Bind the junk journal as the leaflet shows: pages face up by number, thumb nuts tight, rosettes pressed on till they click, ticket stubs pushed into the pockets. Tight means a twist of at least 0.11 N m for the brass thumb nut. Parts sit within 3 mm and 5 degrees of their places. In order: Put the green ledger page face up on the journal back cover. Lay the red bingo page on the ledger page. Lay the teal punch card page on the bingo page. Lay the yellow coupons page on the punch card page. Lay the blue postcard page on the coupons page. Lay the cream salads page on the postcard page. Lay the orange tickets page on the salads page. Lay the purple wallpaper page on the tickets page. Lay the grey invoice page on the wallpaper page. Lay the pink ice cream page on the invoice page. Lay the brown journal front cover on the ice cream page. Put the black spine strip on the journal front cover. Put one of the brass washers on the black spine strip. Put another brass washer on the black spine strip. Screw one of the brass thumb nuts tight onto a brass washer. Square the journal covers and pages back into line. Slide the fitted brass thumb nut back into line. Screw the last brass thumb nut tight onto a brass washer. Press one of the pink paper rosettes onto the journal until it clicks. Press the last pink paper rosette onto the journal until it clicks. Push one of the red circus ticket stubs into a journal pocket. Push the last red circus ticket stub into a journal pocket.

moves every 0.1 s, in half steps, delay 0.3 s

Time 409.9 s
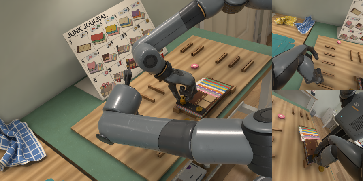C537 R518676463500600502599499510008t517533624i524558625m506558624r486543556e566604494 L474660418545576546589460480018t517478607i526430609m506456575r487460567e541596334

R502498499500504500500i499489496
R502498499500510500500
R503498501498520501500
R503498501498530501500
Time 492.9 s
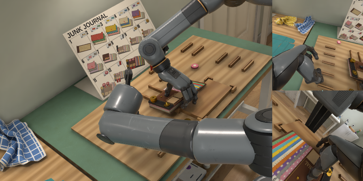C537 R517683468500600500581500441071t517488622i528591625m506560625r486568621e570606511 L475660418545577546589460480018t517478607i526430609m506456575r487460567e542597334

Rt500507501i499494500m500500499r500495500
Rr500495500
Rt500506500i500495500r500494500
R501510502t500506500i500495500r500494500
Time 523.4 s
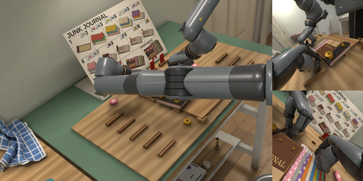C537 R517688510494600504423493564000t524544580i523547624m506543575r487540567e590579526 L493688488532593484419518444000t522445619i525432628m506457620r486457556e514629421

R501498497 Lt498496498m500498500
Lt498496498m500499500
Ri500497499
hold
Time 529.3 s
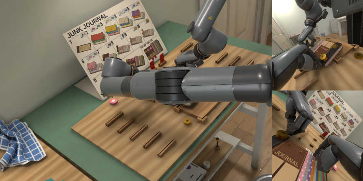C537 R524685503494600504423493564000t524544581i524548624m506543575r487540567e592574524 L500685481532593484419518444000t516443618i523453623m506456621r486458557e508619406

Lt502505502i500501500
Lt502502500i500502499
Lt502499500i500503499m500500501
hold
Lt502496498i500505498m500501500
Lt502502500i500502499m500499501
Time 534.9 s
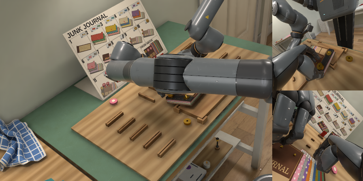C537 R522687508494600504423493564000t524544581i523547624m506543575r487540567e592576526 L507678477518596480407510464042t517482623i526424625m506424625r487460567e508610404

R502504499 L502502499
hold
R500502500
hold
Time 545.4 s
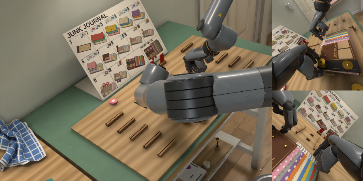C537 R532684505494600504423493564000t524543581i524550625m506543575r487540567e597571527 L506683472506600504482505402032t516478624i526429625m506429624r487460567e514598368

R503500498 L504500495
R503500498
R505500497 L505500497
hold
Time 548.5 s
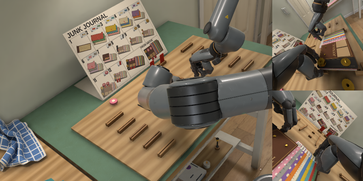C537 R538684501494600504423493564000t523543581i524549624m506543575r487540567e597571526 L510683468506600504474505404032t516478624i526428625m506429624r487460567e515599365

R505500497 L505498497500504500500
R503500498 L503500498
R502500496 L503500498500502500500
R502500496 L502500496
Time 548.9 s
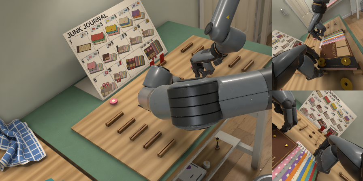C537 R538684500494600504423493564000t523543581i524549624m506543575r487540567e597570526 L511683467506600504472505404032t516478624i526429625m506429624r487460567e515599364

R503500498 L502500496500502500500
hold
hold
hold
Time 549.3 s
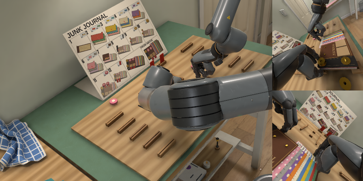C537 R539684500494600504423493564000t523543581i524549624m506543575r487540567e597570526 L511683467506600504471505404032t516478624i526428625m506429624r487460567e515599364

hold
R498500501 L500500500
L498500501
R497500502 L497500502
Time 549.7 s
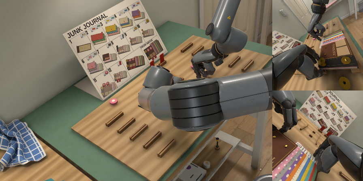C537 R539684500494600504423493564000t524544581i524548624m506543575r487540567e597570526 L511683467506600504471505404032t516478624i526429625m506429624r487460567e515599364

R498500504 L497500502
R498500504 L497500502
R497500502 L497500502
R497500502 L497500502
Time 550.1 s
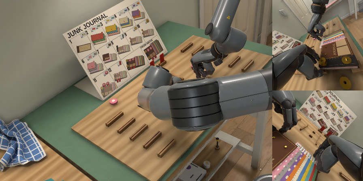C537 R538684500494600504423493564000t524544581i523546623m506543575r487540567e597571526 L511683467506600504471505405032t516478624i526429625m506429624r487460567e515599364

R497500502
hold
L500500500
hold
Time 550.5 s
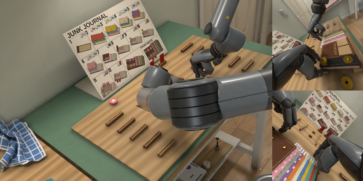C537 R538684501494600504423493564000t524544581i523546623m506543575r487540567e597571526 L510683467506600504471505404032t516478624i526429625m506429624r487460567e515599365

hold
R500498500 L500498500
R500494500 L500494500t500501500i500499500m500499500
R502488499 L500486500
R503484498500498500500 L502478499t500502500i500498500m500498500
R506480501501494502500 L500472500
R508480502501488502500 L498470501t500502500i500498500m500498500
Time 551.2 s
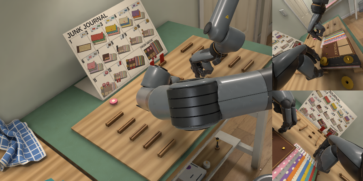C537 R538684501494600504423493564000t524544581i523546623m506543575r487540567e598570526 L510682468506600504471505404032t516478624i526429625m506429624r487460567e515599364

R513484501499480503500 L495470503499502503500m500498500
R514486500499474503500 L490472507498504504500t500502500i500498500m500498500
R513488501501474502500e534486511 L484478509495504503500t501502500i500498500m500498500
R513492501501478502500 L482482510493504505500t501502500i500498500m500498500
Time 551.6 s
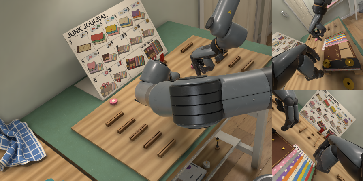C537 R539680501493600504419492559000t524544581i523546623m506543575r487540567e603567528 L510676468506600504471505405036t516480624i526427625m506427625r487460567e516596363

R510494500501484502500 L481484511495504506500t500502500i500498500m500498500
R506498501501490502500 L484488509495504506500t500502500
L487492506
L492496503498502501500
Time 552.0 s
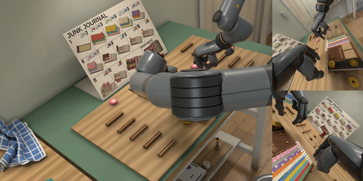C537 R542677501490599503410490542000t524544581i523546623m506543575r487540567e610565530 L506671470502600500467500406041t517482624i526424625m506424625r487460567e515593367

L496498501498502501500
hold
hold
hold
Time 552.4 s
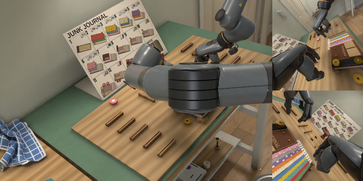C537 R542677501490599503409489540000t524544581i523546623m506543575r487540567e610565531 L504670470500600498466498406043t517483624i526423625m506423625r487460567e515593369

B496500500
B484500500
B470500500
L509494496 B464500501
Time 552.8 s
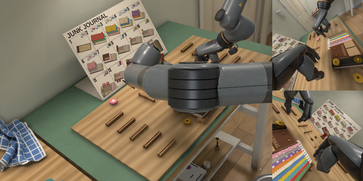C537 R542677501490599503409490540000t524544581i523546623m506543575r487540567e611565530 L504670470500600497465498406043t517483624i526423625m506423625r487460567e515593369

B469500501
B483500501
hold
hold
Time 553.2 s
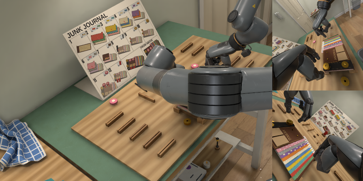C537 R555676493489599503409489540000t524544581i523546623m506543575r487540567e622565523 L517669463499600498465498406043t517483624i526423625m506423625r487460567e527592362

hold
hold
hold
R502498499
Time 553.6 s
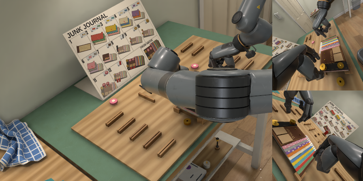C537 R554678493490599503409490540000t524544581i523546623m506543575r487540567e623565523 L516671463500600497466497406043t517483624i526423625m506423625r487460567e528593361

hold
hold
hold
R502500499500496500500
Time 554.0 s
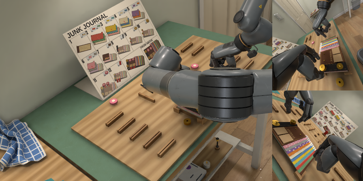C537 R554677493490599503409489540000t524544581i523546623m506543575r487540567e623565523 L516670463500600498465498406043t517483624i526423625m506423625r487460567e528592361

R502502499501490502500
R501506502501482502500
R503508501499474503500
R504510499499470503500
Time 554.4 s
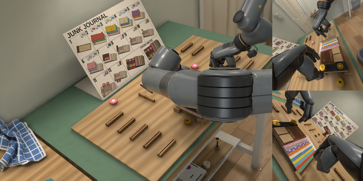C537 R555677493489599503408489537000t524544581i523546623m506543575r487540567e624565523 L517670463499600498465498406043t517483624i526423625m506423625r487460567e528592361

R503510498501468504500e523516526
R503510501502468503500e528526534
R503510501502468503500e532530536
R503510501499470503500e531528532
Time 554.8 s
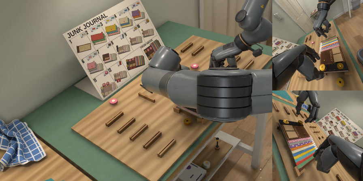C537 R555679492487599501402487517000t524544581i523546623m506543575r487540567e628568527 L517670463499600498465498406043t517483624i526423625m506423625r487460567e528592361

R503508501499474503500e525526526
R500508500499482503500
R500508500501490502500e509520516
R500510500500496500500
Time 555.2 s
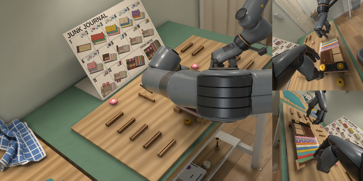C537 R555681492485599498401485494000t524544581i523546623m506543575r487540567e634573534 L517670463499600498465498406043t517483624i526423625m506423625r487460567e528592361

R500508500e505518511
R500506500
R500504500e505516511
hold
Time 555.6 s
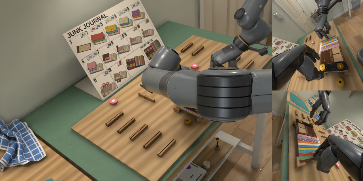C537 R555683492484599498402484490000t524544581i523546623m506543575r487540567e635577537 L517670463500600498465498406043t517483624i526423625m506423625r487460567e528592361

Re507512507
R498500501
Re507512507
R498500501
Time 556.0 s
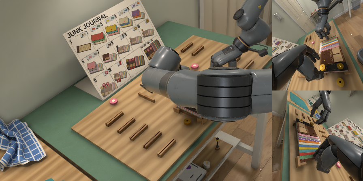C537 R555684492484599498402484490000t524544581i523546623m506543575r487540567e636580538 L517670463500600498465498406043t517483624i526423625m506423625r487460567e528592361

R498500504e507510507
R494500502
Re505512507
R496500501i500497499
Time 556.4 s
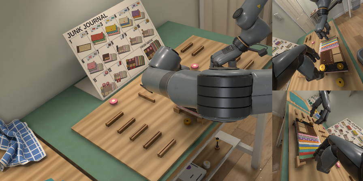C537 R555684493484599498402484490000t523543581i524549624m506543575r487540567e638582540 L517670463499600498465498406043t517483624i526423625m506423625r487460567e528593361

hold
hold
Ri500497499
hold
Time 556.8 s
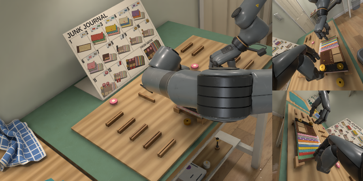C537 R554684493484599497402484490000t523543581i524548624m506543575r487540567e638583540 L517670463499600498465498406043t517483624i526423625m506423625r487460567e528593361

hold
R500500500i500497499
R500498500
R500496500
R502492499
R505492497
R506494498i500499500
R507500500i500501500
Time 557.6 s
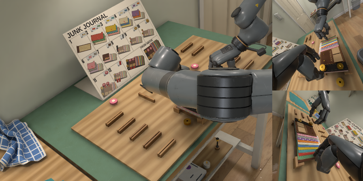C537 R554683493484599497402484490000t523543581i523547624m506543575r487540567e639582540 L517670463500600498465498406043t517483624i526423625m506423625r487460567e528593361

R507502500
R504506499
R502508499
R501508497i500501501
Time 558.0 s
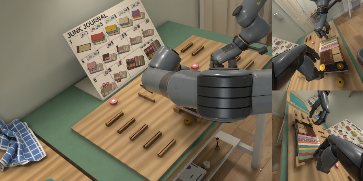C537 R556683493484599497402484490000t524543581i523547624m506543575r487540567e640582540 L517670463499600498465498406043t517483624i526423625m506423625r487460567e528593361

R500506500
Ri500501500
Ri500499500
Ri500501501
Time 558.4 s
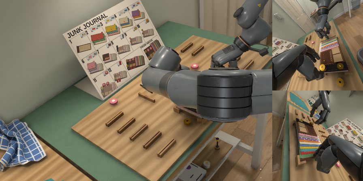C537 R556684493484599497402484490000t524544581i523547624m506543575r487540567e640584541 L517670463499600498465498406043t517483624i526423625m506423625r487460567e528593361

R499502503
R498502504i500498499
hold
R497502502
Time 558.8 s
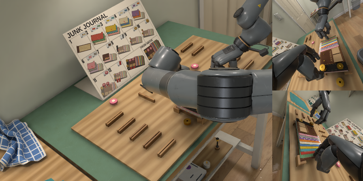C537 R556684493484599497402484490000t524544580i524550625m506543575r487540567e640584541 L517670463499600498465498406043t517483624i526423625m506423625r487460567e528593361

R495502503
Ri500495498
R498502504i500494498
R498502504
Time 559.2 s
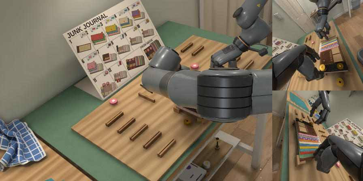C537 R555684493484599497402484490000t524543581i524550625m506543575r487540567e639583541 L517670463499600498465498406043t517483624i526423625m506423625r487460567e528593361

Ri499494498
Ri499493497
hold
hold
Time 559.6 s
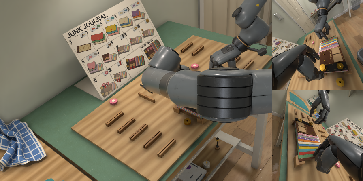C537 R555684494484599497402484490000t523543581i524549624m506543575r487540567e639583541 L517670463499600498465498406043t517483624i526423625m506423625r487460567e528593361

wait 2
R502498499
R502494499i500499500
R502490499i500501501
R505490494i500503501
R510490486i500501501
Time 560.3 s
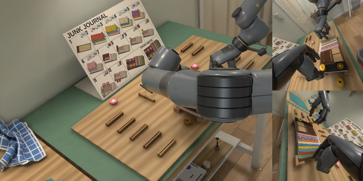C537 R555684494484599497402484490000t524544581i523543622m506543575r487540567e639583541 L517670463500600498465498406043t517483624i526423625m506423625r487460567e528593361

R511494478i500501500
R514496474
R515498473
R516498470i500498500
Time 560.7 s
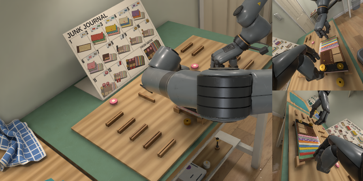C537 R556682492484599498402484490000t524543581i523547624m506543575r487540567e640582540 L517670463499600498465498406043t517483624i526423625m506423625r487460567e528593361

R517498469
R518498470
R516500474
R513500477i500501500
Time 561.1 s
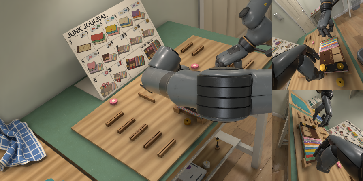C537 R560681485484599497402484490000t524544580i523546623m506543575r487540567e639583541 L517670463499600498465498406043t517483624i526423625m506423625r487460567e528593361

R511504480i500501500
R506506484i500499500
R505508489i500501501
R503508493
